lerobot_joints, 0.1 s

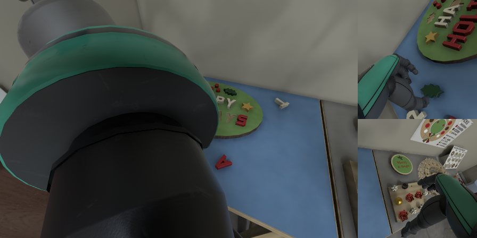R joints 119 14 -78 99 -101 100 -98, 425 67 381, 0 0 -100, 100 0 0, 96, tips 15 -12 123, 21 106 124, 4 106 125, -13 107 122, -28 104 102. L joints 33 131 -109 93 43 37 60, 62 694 68, 0 0 -100, -95 -32 0, 37, tips 15 -11 125, 15 -83 126, 6 -44 74, -10 -40 66, -22 -39 60. Torso joints 288. Base. Head 71 47. Camera 60 76 500, 16 64 -75, 94 -33 -8
{"right_j1.pos": 118.7, "right_j2.pos": 14.4, "right_j3.pos": -78.4, "right_j4.pos": 99.2, "right_j5.pos": -101.0, "right_j6.pos": 100.1, "right_j7.pos": -97.5, "right_grip.pos": 100, "right_thumb_x.pos": 14.9, "right_thumb_y.pos": -12.0, "right_thumb_z.pos": 123.1, "right_index_x.pos": 21.1, "right_index_y.pos": 105.6, "right_index_z.pos": 124.2, "right_middle_x.pos": 3.9, "right_middle_y.pos": 106.2, "right_middle_z.pos": 125.3, "right_ring_x.pos": -12.5, "right_ring_y.pos": 106.7, "right_ring_z.pos": 121.6, "right_little_x.pos": -28.2, "right_little_y.pos": 104.3, "right_little_z.pos": 102.2, "left_j1.pos": 32.6, "left_j2.pos": 130.9, "left_j3.pos": -108.9, "left_j4.pos": 93.2, "left_j5.pos": 42.6, "left_j6.pos": 36.8, "left_j7.pos": 60.4, "left_grip.pos": 39, "left_thumb_x.pos": 14.8, "left_thumb_y.pos": -10.9, "left_thumb_z.pos": 124.5, "left_index_x.pos": 14.6, "left_index_y.pos": -82.6, "left_index_z.pos": 125.6, "left_middle_x.pos": 6.3, "left_middle_y.pos": -43.6, "left_middle_z.pos": 74.0, "left_ring_x.pos": -10.1, "left_ring_y.pos": -40.0, "left_ring_z.pos": 66.0, "left_little_x.pos": -21.6, "left_little_y.pos": -39.0, "left_little_z.pos": 59.6, "t1.pos": 287.7, "forward.pos": 0.0, "left.pos": 0.0, "turn_left.pos": 0.0, "pan.pos": 71.0, "tilt.pos": 47.1}

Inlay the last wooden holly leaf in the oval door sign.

{"right_j1.pos": 118.7, "right_j2.pos": 14.4, "right_j3.pos": -78.4, "right_j4.pos": 99.1, "right_j5.pos": -101.0, "right_j6.pos": 100.1, "right_j7.pos": -97.6, "right_grip.pos": 100, "right_thumb_x.pos": 14.9, "right_thumb_y.pos": -11.9, "right_thumb_z.pos": 123.1, "right_index_x.pos": 21.1, "right_index_y.pos": 105.6, "right_index_z.pos": 124.2, "right_middle_x.pos": 3.9, "right_middle_y.pos": 106.2, "right_middle_z.pos": 125.3, "right_ring_x.pos": -12.6, "right_ring_y.pos": 106.7, "right_ring_z.pos": 121.6, "right_little_x.pos": -28.2, "right_little_y.pos": 104.3, "right_little_z.pos": 102.2, "left_j1.pos": 35.0, "left_j2.pos": 127.0, "left_j3.pos": -112.6, "left_j4.pos": 87.8, "left_j5.pos": 42.2, "left_j6.pos": 39.9, "left_j7.pos": 58.8, "left_grip.pos": 39, "left_thumb_x.pos": 14.6, "left_thumb_y.pos": -10.9, "left_thumb_z.pos": 124.5, "left_index_x.pos": 14.7, "left_index_y.pos": -82.4, "left_index_z.pos": 125.6, "left_middle_x.pos": 6.3, "left_middle_y.pos": -43.2, "left_middle_z.pos": 73.8, "left_ring_x.pos": -10.2, "left_ring_y.pos": -40.0, "left_ring_z.pos": 65.8, "left_little_x.pos": -21.4, "left_little_y.pos": -38.9, "left_little_z.pos": 59.7, "t1.pos": 287.7, "forward.pos": -0.1, "left.pos": 0.0, "turn_left.pos": 0.0, "pan.pos": 70.9, "tilt.pos": 47.0}
